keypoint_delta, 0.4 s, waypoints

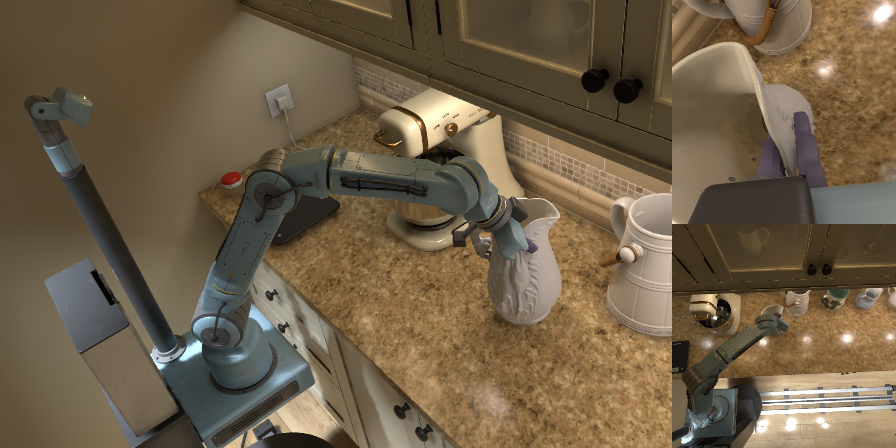R 197 802 894, 60 80 4, 2 3 -100, 9. Base. Camera 1036, -12 61 78, 98 20 0

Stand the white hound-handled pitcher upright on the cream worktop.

R559500624501501495500501513 B500500500
